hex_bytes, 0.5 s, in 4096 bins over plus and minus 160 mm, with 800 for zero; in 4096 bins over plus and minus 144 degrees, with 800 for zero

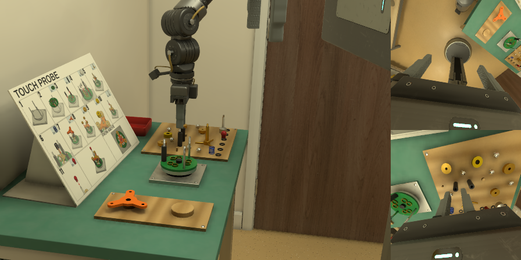R -27 518 1482, 0 100 0, 13 1 99, 25. L 115 140 875, 0 100 0, -18 0 98, 110. Camera 592, 1 34 94, 100 -3 0

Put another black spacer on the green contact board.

8027F99E2800800800C5D800800800800800800000
